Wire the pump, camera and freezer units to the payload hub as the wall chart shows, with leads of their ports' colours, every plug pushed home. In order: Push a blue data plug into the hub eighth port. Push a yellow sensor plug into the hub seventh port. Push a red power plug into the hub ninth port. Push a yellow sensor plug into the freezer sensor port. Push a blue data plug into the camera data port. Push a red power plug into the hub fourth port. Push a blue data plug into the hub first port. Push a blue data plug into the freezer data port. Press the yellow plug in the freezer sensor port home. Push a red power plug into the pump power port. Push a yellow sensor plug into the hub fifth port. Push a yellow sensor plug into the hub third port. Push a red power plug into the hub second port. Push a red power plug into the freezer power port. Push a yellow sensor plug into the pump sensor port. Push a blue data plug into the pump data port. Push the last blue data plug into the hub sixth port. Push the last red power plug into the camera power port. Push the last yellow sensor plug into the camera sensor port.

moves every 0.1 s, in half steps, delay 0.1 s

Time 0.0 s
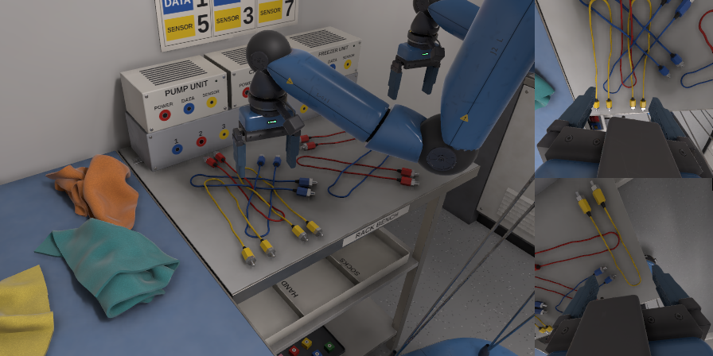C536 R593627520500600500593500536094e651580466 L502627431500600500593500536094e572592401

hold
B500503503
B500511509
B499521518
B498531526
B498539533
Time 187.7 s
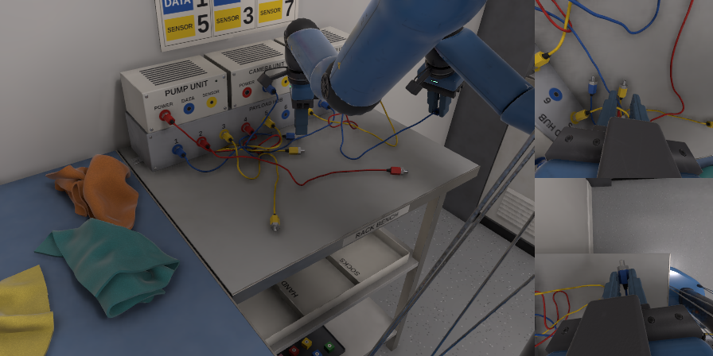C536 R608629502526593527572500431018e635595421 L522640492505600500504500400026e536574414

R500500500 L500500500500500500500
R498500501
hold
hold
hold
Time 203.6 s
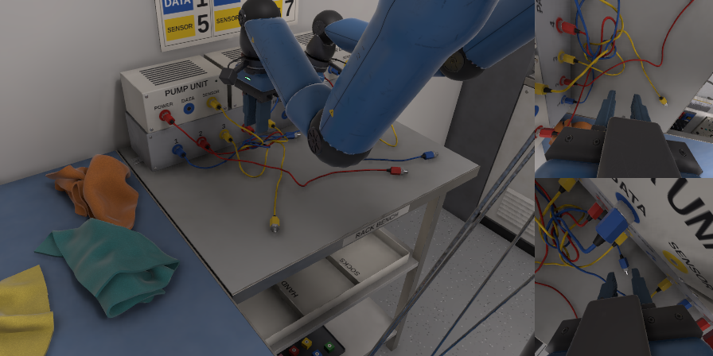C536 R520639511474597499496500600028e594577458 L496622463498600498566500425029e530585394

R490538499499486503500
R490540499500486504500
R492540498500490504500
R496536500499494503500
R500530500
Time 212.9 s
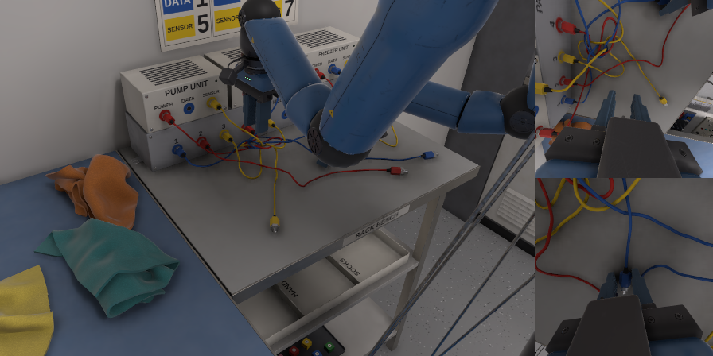C536 R537653482471595508527500596028e619593432 L496622463498600498566500425029e530585394

R539442499501552502500 L552506524504532495500
R555452501502568503500 L577510537505550490500
R566464504502576503500 L591514545504562488500
R571470505502580503500 L596520549506568487500
R574474506504580502500 L594530546505570485500
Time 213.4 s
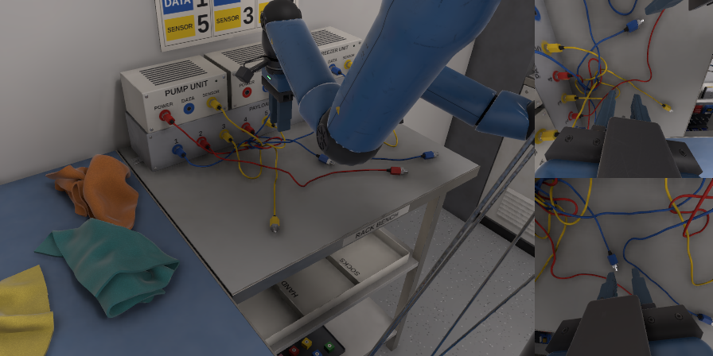C536 R547639482475595520563500577028e629594426 L509624469503600501541500409029e535585397

R574476506503580501500 L581544537501566486500
R575480508504580500500 L566554530499558487500
R576486509504580500500 L551554522501542490500
R576494509504580500500 L539546518500528493500
R577502511503578498500 L528536511501514497500
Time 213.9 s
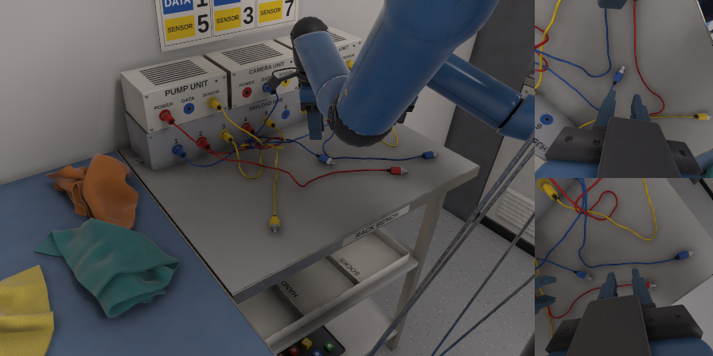C536 R570632485498593536600501504028e636595421 L532637480515599496479500402029e539581404

R578508513505578497500 L520524509
R576510512505578497500 L511514503
R572512510502576496500 L503502501
R561520512502570496500
R550528512502562496500
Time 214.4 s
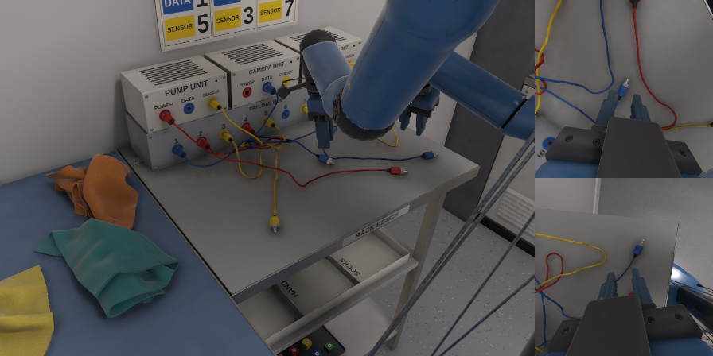C536 R591634488526592530575500434028e636595420 L537642482516599495473500404029e540580406

R539532509502552496500
R531532509501542497500
R526528508502524499500
R519520505
R512510500500500500500
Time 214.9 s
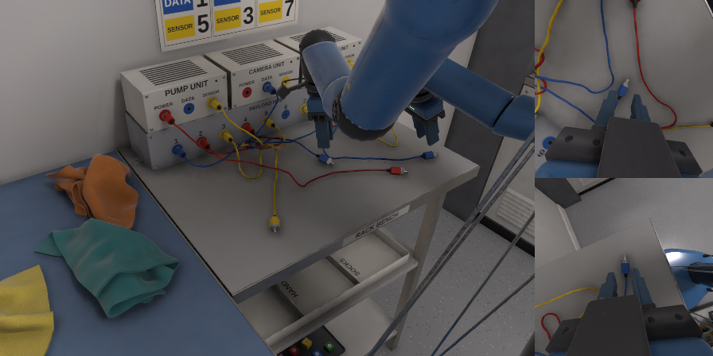C536 R601642491538591517540500409028e634595423 L537642482516599495473500404029e540580406

R504502500
R500500500
hold
L500502500499502498497
L500508500498510497500
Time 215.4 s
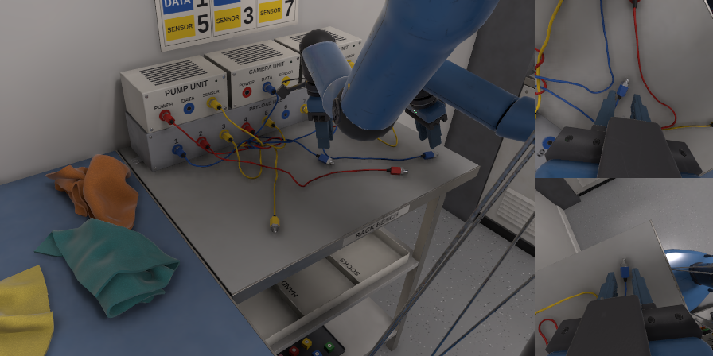C536 R603644491539591517540500408028e634595422 L537642482516599495473500404029e540580406

L499516503499520494500
L498522504499526494500
L497526502499528494500
L498528501496528493500
L499530503497524495500
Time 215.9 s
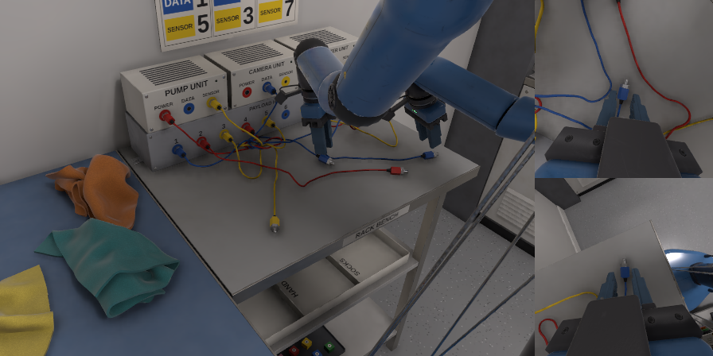C536 R603644491539591517540500408028e634595422 L536648483521597489453500412026e539577411

L499528503498514497500
L500524500499506498500
L500518500
L502512499501500502474
L500506500
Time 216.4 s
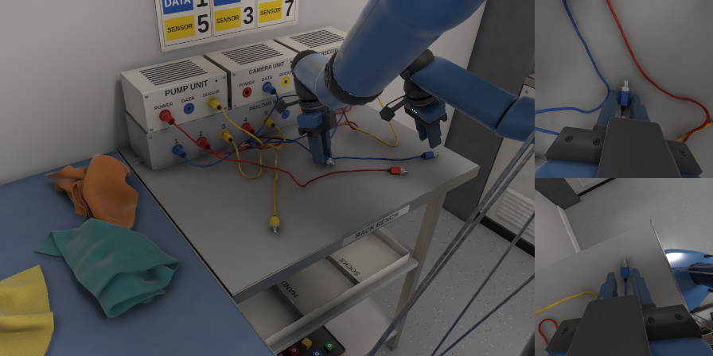C536 R603644491539591517540500408028e634595422 L536655483522597485444500417026e537571418

L500504500
hold
hold
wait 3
L496482498
L491462494500496500500
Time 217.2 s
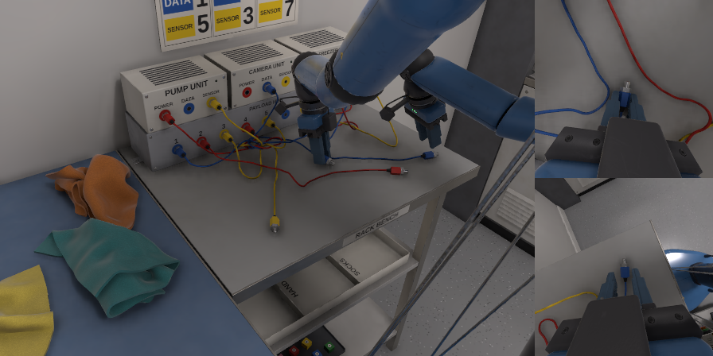C536 R603644491539591517540500408028e634595422 L536656483521597485444500417018e537571418

L484446489499474498500
L475438487500450496500
L463440483499434494500
L454444479498426492500
L447446479499424494500
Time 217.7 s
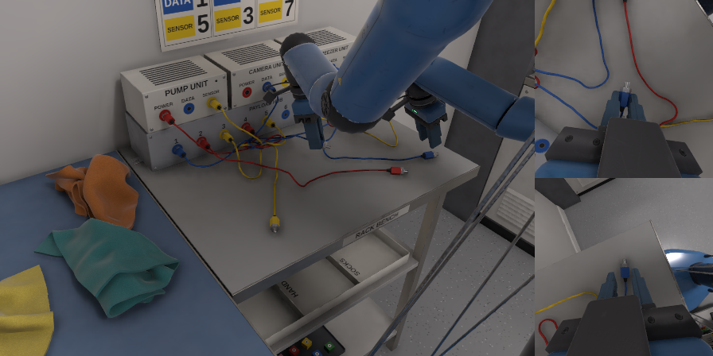C536 R603644491539591517540500408028e634595422 L532643481526596492468501405018e535579407

L444450478499422494500
L443452476500422493500
L443454476501422494500
L438462479502424496500
L433472483502424496500
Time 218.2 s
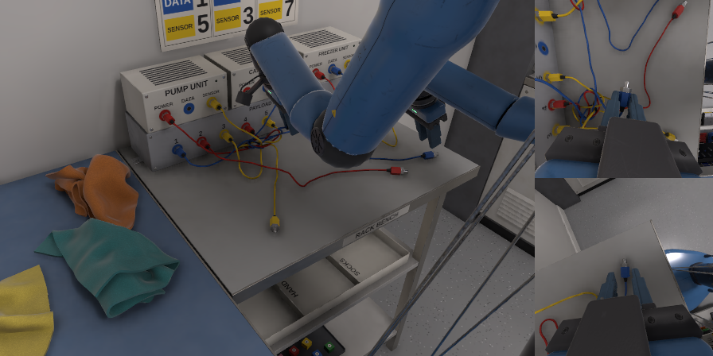C536 R603644491539591517540500408028e634595422 L515628474529594516547501412018e532586393

L429480485502424496500
L426488487503424498500
L429490487503428498500
L433492487504434500500
L444492490504442500500
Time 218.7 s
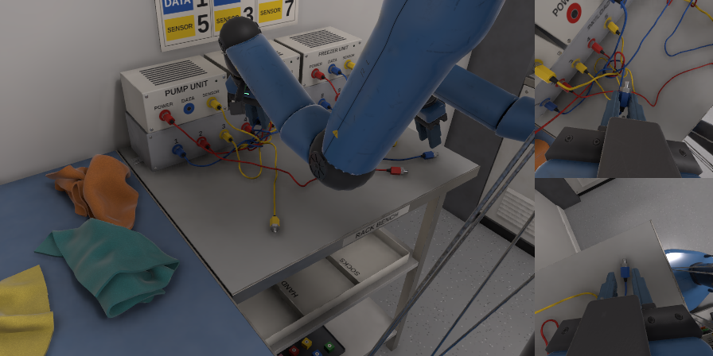C536 R603644491539591517540500408028e634595422 L496623470514593535594500465018e530589385

L454494491503452501500
L465494493501464502500
L476494496501476502500
L486496497500488500500
hold
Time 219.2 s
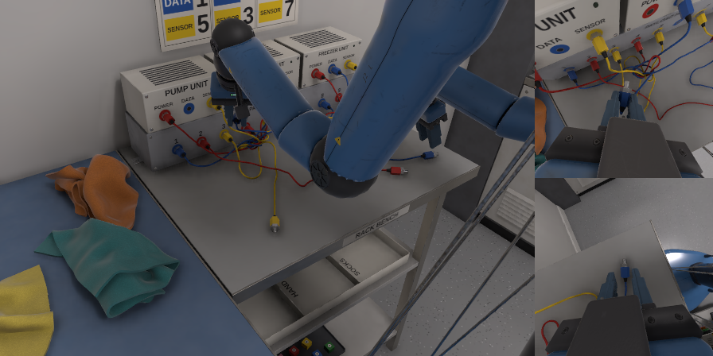C536 R603644491539591517540500408028e634595422 L484622469498591540600500506018e531589382

hold
hold
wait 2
L494500499500496500500
L490500499500492500500
L487498498500490500500
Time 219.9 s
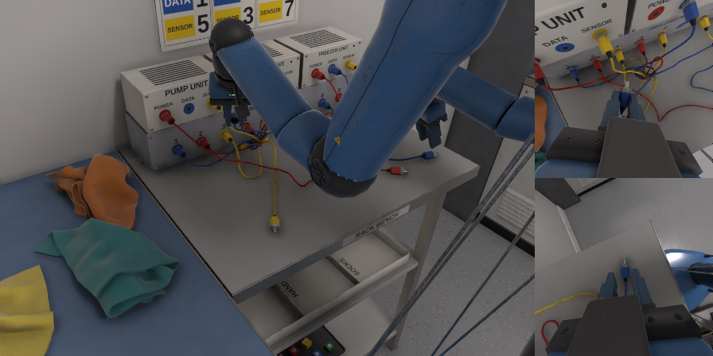C536 R603644491539591517540500408028e634595422 L484622468497591540600500508018e530589382

L487498498500488500500
L487500498498490501500
L488500500498490501500
L488498500501490502500
L487498498501488502500
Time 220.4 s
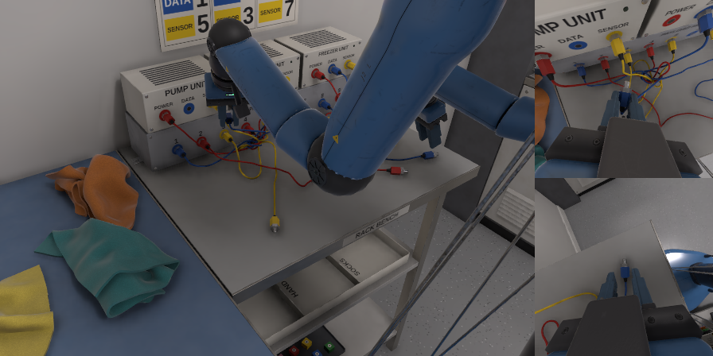C536 R603644491539591517540500408028e634595422 L480622469493592540598500517018e530589383

L487500498500488500500
L488500500500490500500
L486500499500490500500
L486500499498490501500
L488500500498490501500
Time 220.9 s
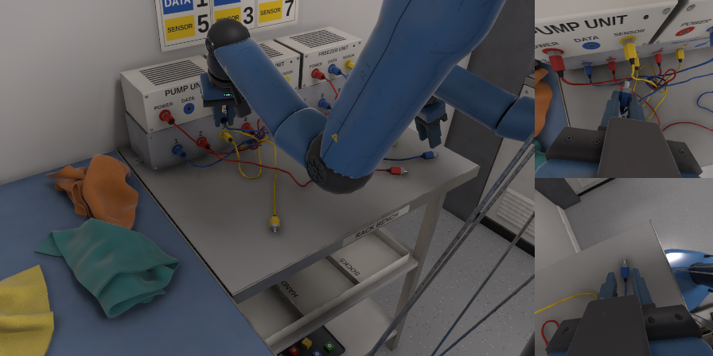C536 R603644491539591517540500408028e634595422 L477622469488591539596500529018e529589383

L488498500500490500500
L488498500500490500500
L487498498500488500500
L487500498500488500500
L487500501500490500500
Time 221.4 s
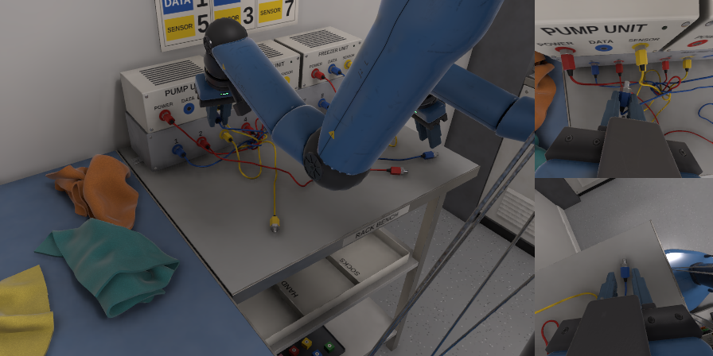C536 R603644491539591517540500408028e634595422 L473622469485591537592500539018e528588385

L487500501500490500500
L488500500498490501500
L488500500498490501500
L488498503501490502500
L488498503501490502500
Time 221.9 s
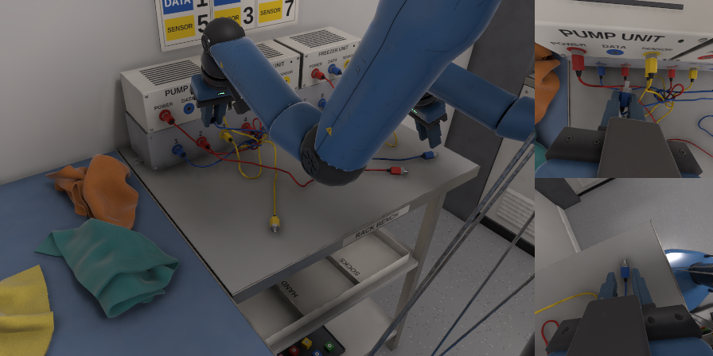C536 R603644491539591517540500408028e634595422 L470623470481592535588500548018e527587386

L489500502500490500500
L489500502500492500500
L489500505500494500500
L489500505500494500500
L490500504500494500500
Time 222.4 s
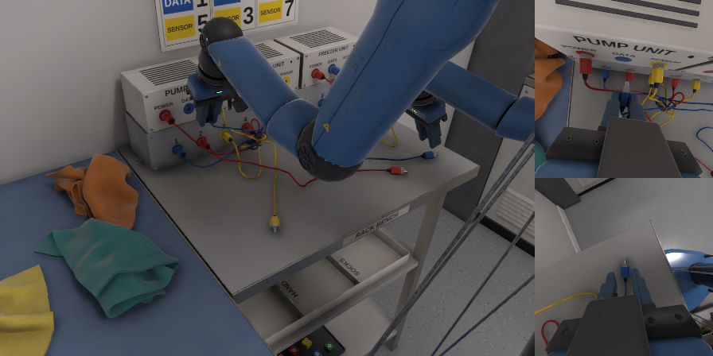C536 R603644491539591517540500408028e634595422 L467623471478591534584500555018e526586388

L490500504498494501500
L490500506498496501500
L490498506500498500500
L491500505
L491500505
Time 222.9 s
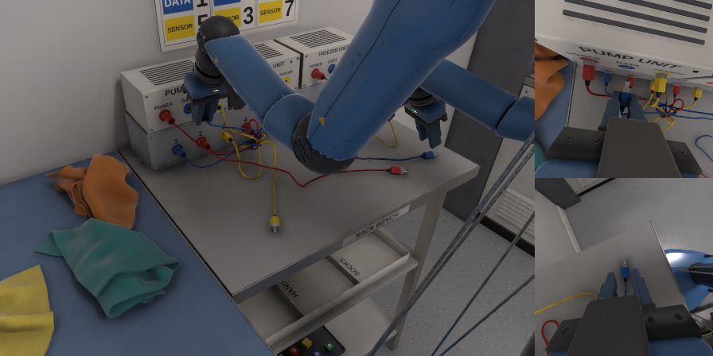C536 R603644491539591517540500408028e634595422 L465623473476592533581500559018e524585390

L491500505
L491500505
L491500505
hold
L497498499
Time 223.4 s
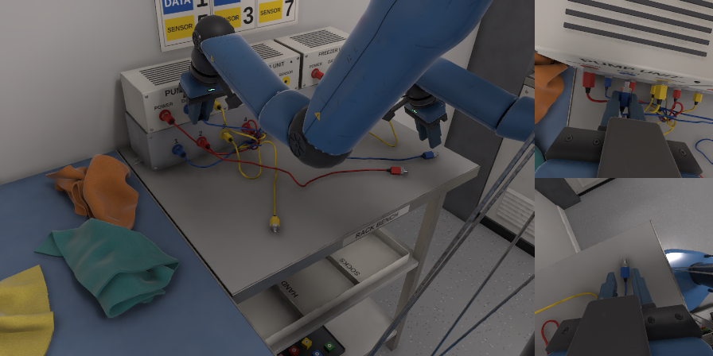C536 R603644491539591517540500408028e634595422 L462624475476592533581500559018e523584392

hold
hold
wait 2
L495498503
L493498507
L492498510
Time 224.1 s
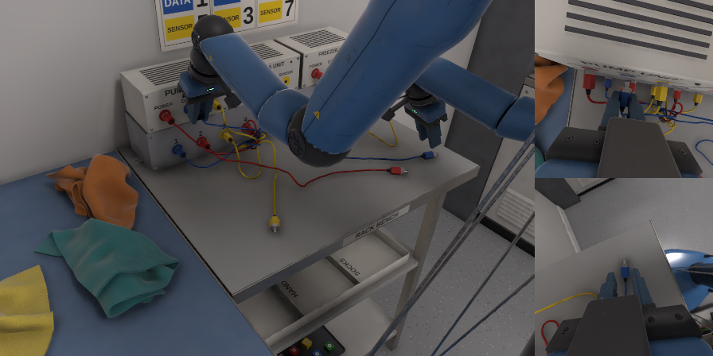C536 R603644491539591517540500408028e634595422 L462624475476591533581500559018e522583393

L492500510501500502500
L488498512
L487496517501500502500
L483494522504500502500
L481494526
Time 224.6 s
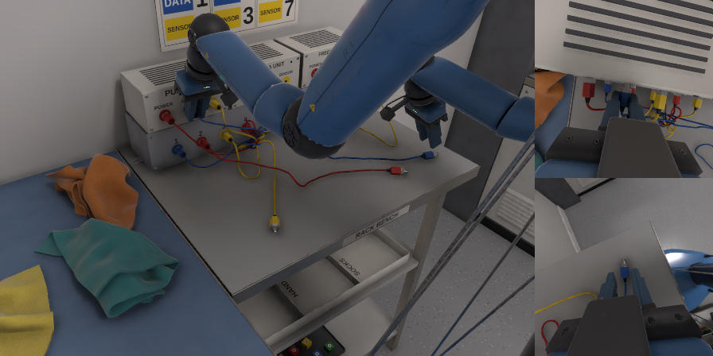C536 R603644491538591517540500408028e634595422 L460624478476592532581500559018e520581395

L480494524505500504500
L484494517
L491496508502500503500
L498498501501500502500
L500498500
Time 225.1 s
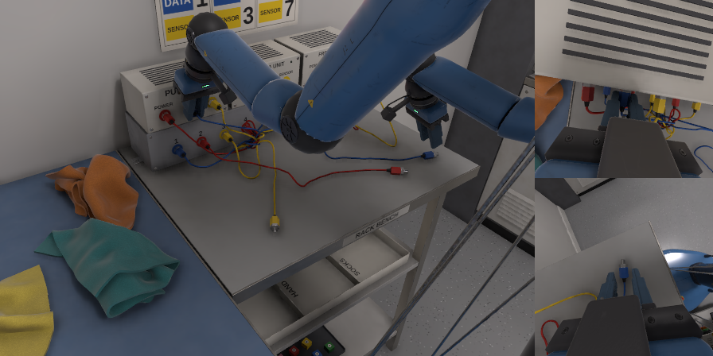C536 R603644490538591517540500408028e634595422 L459624479476592532581500559018e519580397

L500498500
hold
hold
R504514502500508500503 L498498501500500500511
R508528502500516500500
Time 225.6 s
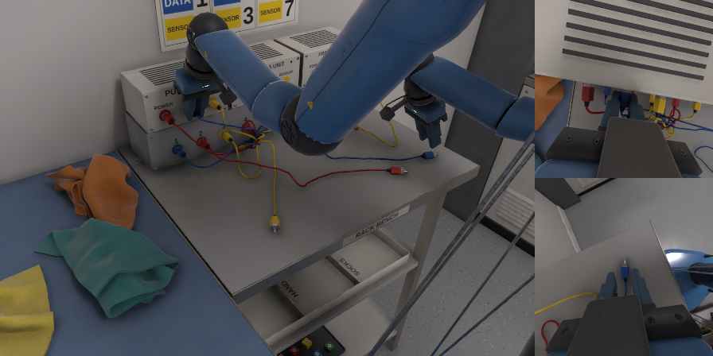C536 R603644491539591517540500408028e634595422 L459624479476591533580500559018e520581396

R508532502500516500500
R506530501500512500500
R503526501500506500500
R500522500
R500516500
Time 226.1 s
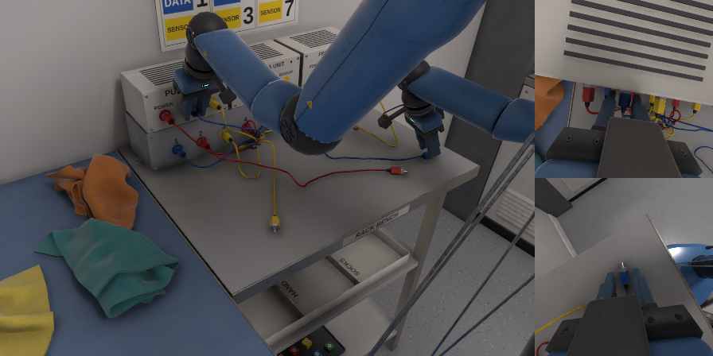C536 R605652491541591512529500404031e633595424 L458624479476591533580500559029e520581396

R500510500500500500469
R500506500
R500504500
hold
hold
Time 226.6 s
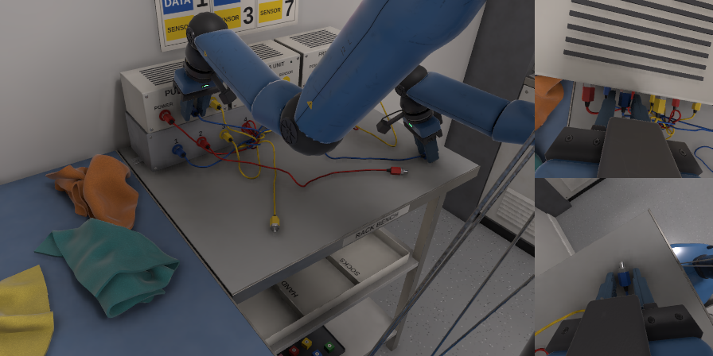C536 R605655492541591512529500404029e633595424 L459624479476591533580500559029e520581396

hold
hold
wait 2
R496474500 L515480482
R488448500500494500500 L528464462500498500500
R473440498500474500500 L538470448500482500500
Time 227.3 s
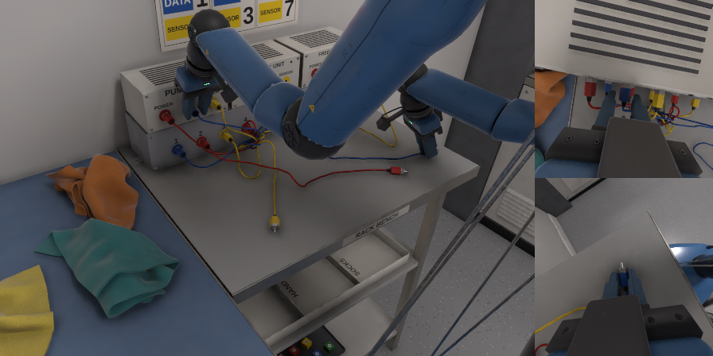C536 R604651492540591512529500404018e633595424 L461621476476591532580500560029e521582395

R451446497500452500500 L544484442499462498503
R422458496500436500500 L549504442495444496500
R397472497500424500500 L550522443494430494500
R387480499500420500500 L546532446496422493500
R384482499500420500500 L545534447499422494500
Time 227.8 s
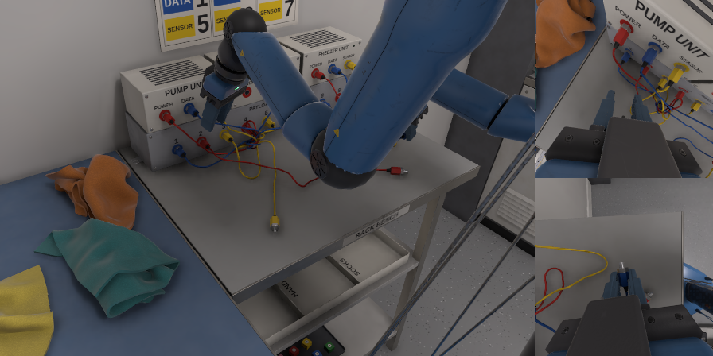C536 R584640491528590532576500435018e632594424 L473621461467593516543500590032e531588386

R384480499498420501500 L546532446499424494500
R386482502499418503500 L547530443499424494500
R388488517499418503500 L545530444500422493500
R391496537500418500500 L546532446502422492500
R394504553500418500500 L546532446503424493500
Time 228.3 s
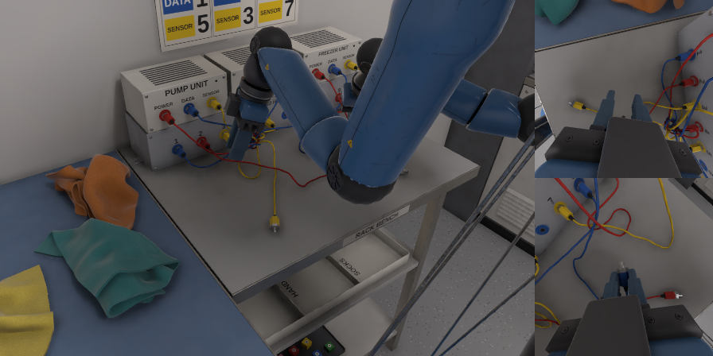C536 R552636493498591542600499507018e624594428 L486630445470595491471499596032e537591381

R400508559499422503500 L545532447503424493500
R409506558499440503500 L545532447503422493500
R420506554499462503500 L545530447504424495500
R438516548501482502500 L543528448505428497500
R452526544501494502500 L541526451505434497500
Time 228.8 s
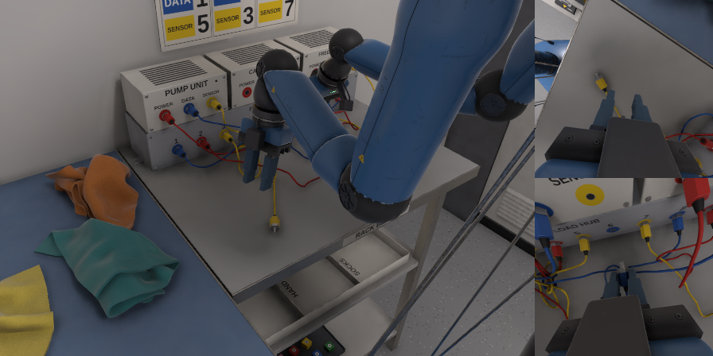C536 R529637507476591534582500557018e608589440 L497638432485597479418500557032e541593373

R464532541 L534522460505444497500
R474534537 L528518469503454498500
R482530528 L520514476502466499500
R491520520 L516510483502476499500
R497510511 L506504491500488500500
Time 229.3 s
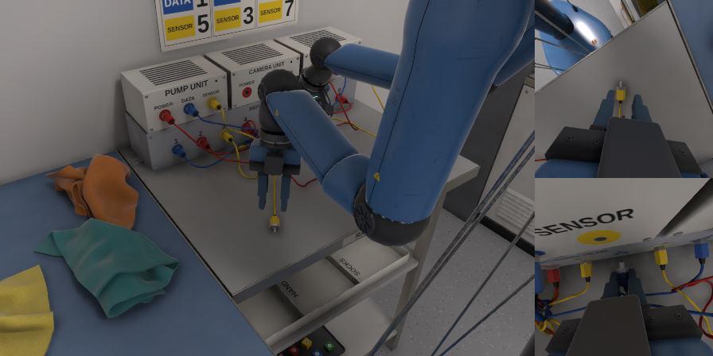C536 R519646517475591534580500559018e598582449 L506644421498598479400500509032e545594364

L502500496500496500500
hold
hold
R496500505 L500500500
R492500510
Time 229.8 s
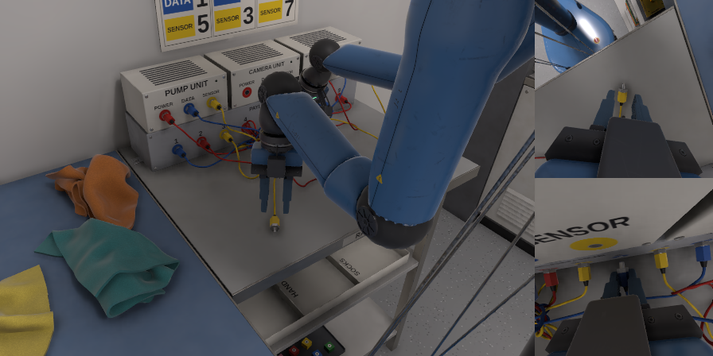C536 R519647518475590534581500559018e597581450 L507644421499598479400500505032e545594363

R492498510
R492498510
R490498514
R487496517
R483496522504500502500
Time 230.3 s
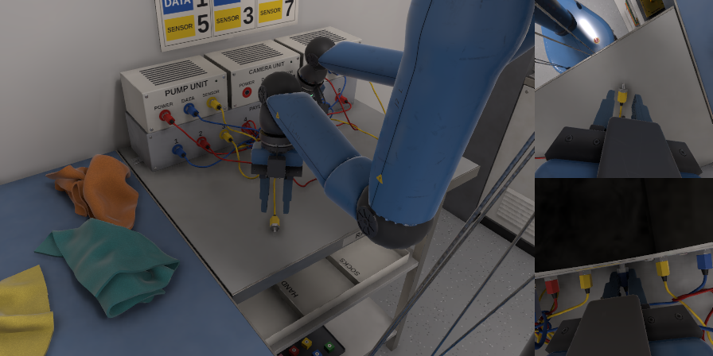C536 R517647521475591534581500559018e594579453 L507644420499598479400500505032e545594363

R479496527
R481494526505500504500
R487496520
R492496510502500503500
R498498501501500502500
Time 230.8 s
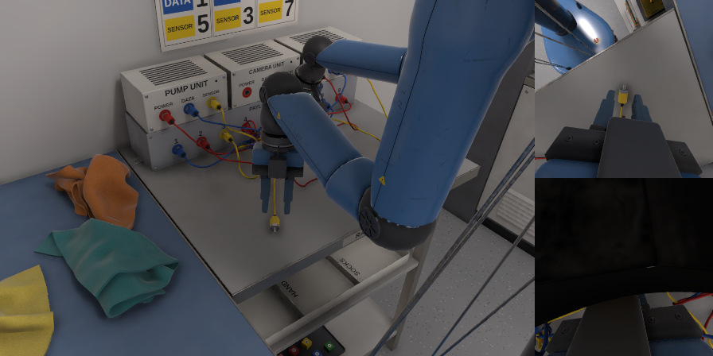C536 R516647522476591534581500559018e591576455 L507644420499598480400500505032e545594363

R500498500
hold
hold
R498498501501500502511
hold
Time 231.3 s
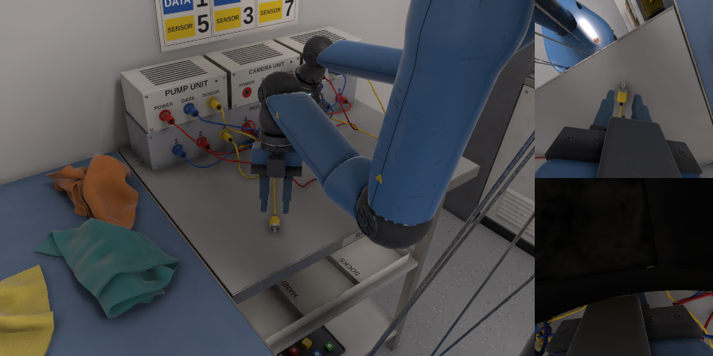C536 R516647522475591534581500559018e592577454 L507644421499598479400500505032e545594363

R498498501
hold
R504498495
R517484478
R530468461
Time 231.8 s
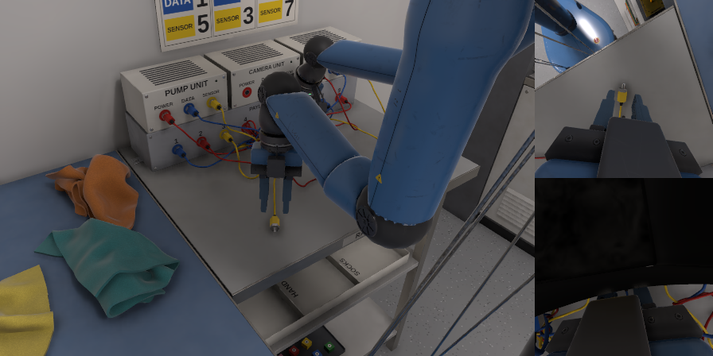C536 R516646521475591534581500559029e593578454 L507644421499598479400500505032e545594363

R540458450
R543454448499504498503
R542460453498520497500
R541468460496540498500
R548480459494560499500
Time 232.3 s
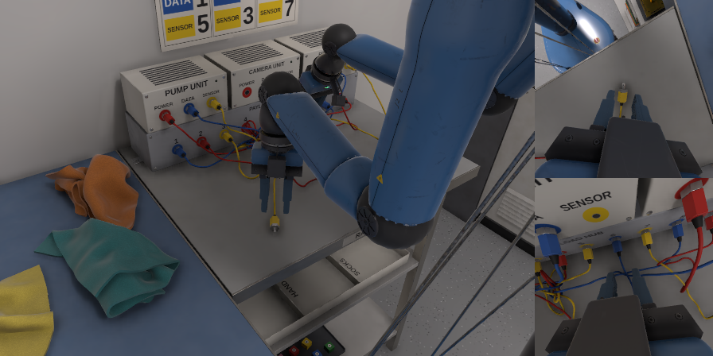C536 R527635508479591536586500550029e604587443 L507644421499598479400500505032e545594363

R560490456493574497503
R567500456492578498500
R570506457492580498500
R571510459492582498500
R570510457491582501500
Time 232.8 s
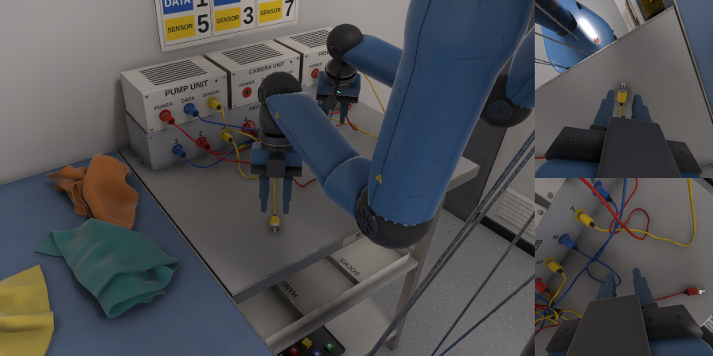C536 R544634497506594535598500483032e609590437 L507644421499598479400500505032e545594363

R570510457492580502500
R570510457493580504500
R568510458495578503500
R564510463495572503500
R557514467496564505500
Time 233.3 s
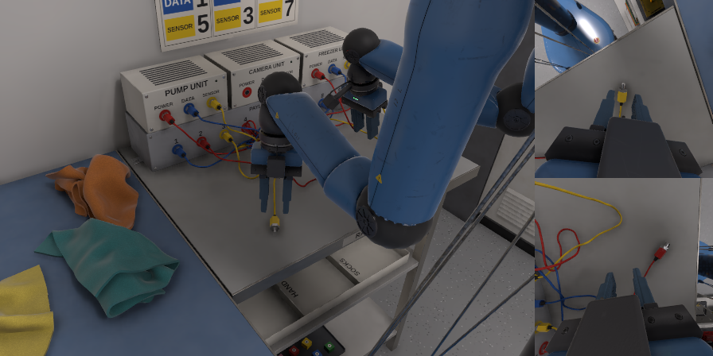C536 R563637485522596517560500420032e616592433 L507644421499598479400500505032e545594363

R549518470498558504500
R547522469498558504500
R547524469498560504500
R543518471499554506500
R536512475500546504500
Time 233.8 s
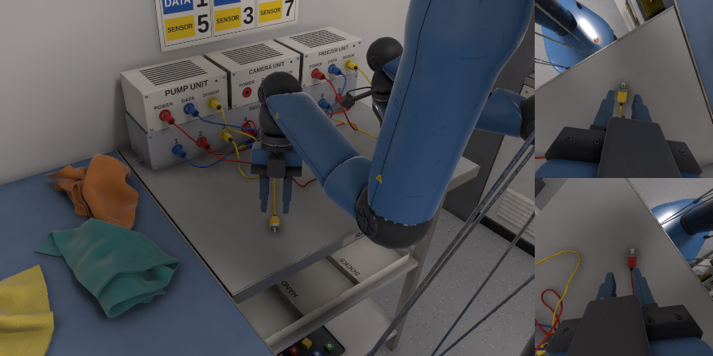C536 R576642476523597501506500400032e626594428 L507644421499598479400500505032e545594363

R526510482499534503500
R519508488499524503500
R510504494
hold
hold
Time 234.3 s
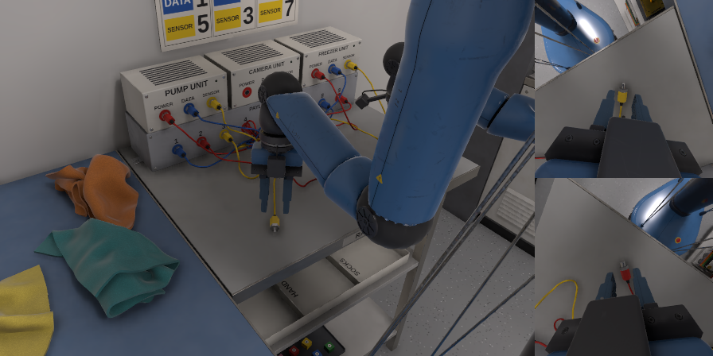C536 R582644473520598496482500402032e632594424 L507644421499598479400500505032e545594363

R496512500499496491500
R491526501498492482500
R489532502497490480500
R491530501498490482500
R496526500498494489500
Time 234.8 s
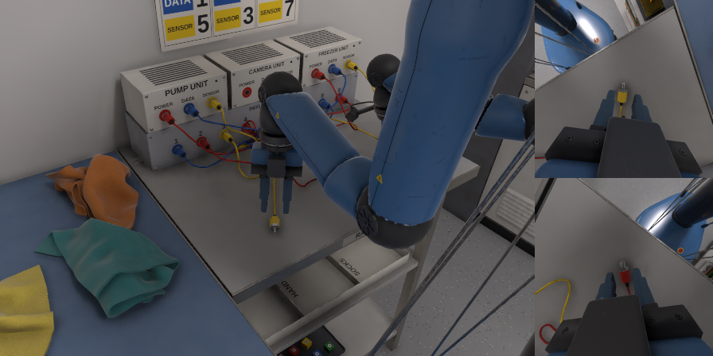C536 R581649473530595496487500401032e627594427 L507644421499598479400500505032e545594363

R498524501500498496500
R500518500
R501510497500500500468
R500506500
hold
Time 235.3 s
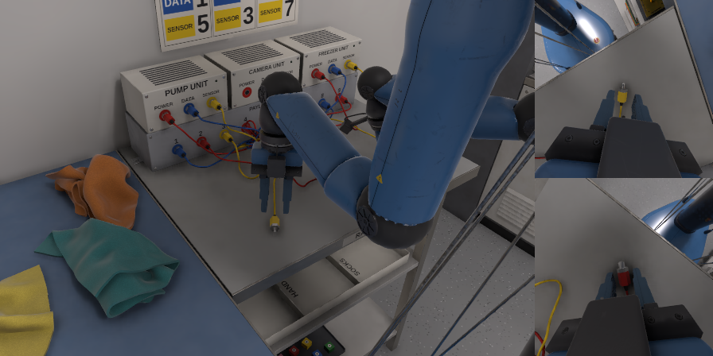C536 R580655473536593497490500400031e624594429 L507644421499598479400500505032e545594363

hold
R500500500
hold
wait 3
R497478499499494503500
R494454501500484504500
